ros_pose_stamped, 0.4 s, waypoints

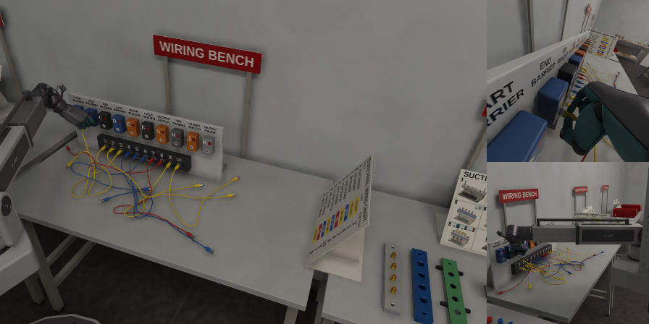R 658 386 167, 39 12 -91, 29 -96 0, 0, tips 15 37 104, 19 58 103, 7 33 70, -8 28 64, -17 31 57. Base. Camera -146 -984 1047, 68 44 -58, 58 -81 6
pose: {position: {x: 0.6580, y: 0.3863, z: 0.1665}, orientation: {x: -0.968, y: -0.142, z: -0.206, w: 0.031}}
gripper: {position: 0.0000}
thumb: {thumb_x: 0.0155, thumb_y: 0.0374, thumb_z: 0.1040}
index: {index_x: 0.0189, index_y: 0.0583, index_z: 0.1031}
middle: {middle_x: 0.0072, middle_y: 0.0325, middle_z: 0.0698}
ring: {ring_x: -0.0077, ring_y: 0.0284, ring_z: 0.0642}
little: {little_x: -0.0173, little_y: 0.0308, little_z: 0.0567}
base: {forward: 0.0000, left: 0.0000, turn_left: 0.000}

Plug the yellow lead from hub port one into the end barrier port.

pose: {position: {x: 0.6552, y: 0.3868, z: 0.1645}, orientation: {x: -0.968, y: -0.145, z: -0.204, w: 0.031}}
thumb: {thumb_x: 0.0203, thumb_y: 0.0542, thumb_z: 0.0924}
index: {index_x: 0.0228, index_y: 0.0424, index_z: 0.0923}
middle: {middle_x: 0.0071, middle_y: 0.0325, middle_z: 0.0703}
ring: {ring_x: -0.0079, ring_y: 0.0286, ring_z: 0.0637}
little: {little_x: -0.0168, little_y: 0.0308, little_z: 0.0576}
base: {forward: 0.0000, left: 0.0003, turn_left: 0.000}
